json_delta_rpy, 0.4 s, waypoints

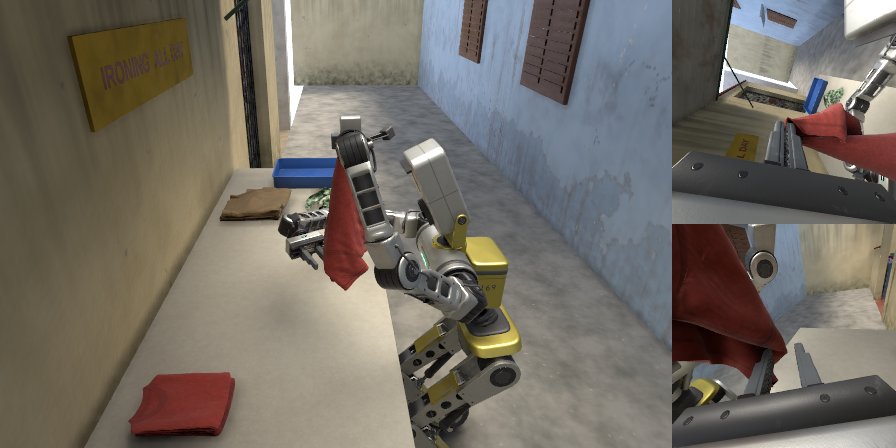R 433 90 236, -47 87 -14, 88 48 0, 30. L 354 80 610, -3 -99 -10, -4 10 -99, 3. Base. Camera 428 1203 923, -3 -89 -45, -100 4 -1

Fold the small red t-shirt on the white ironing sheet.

{"right": {"position": {"x": 0.0, "y": 0.0, "z": 0.1}, "grip": 0.19}, "left": {"position": {"x": -0.1, "y": 0.0, "z": 0.1}, "grip": 0.05}}
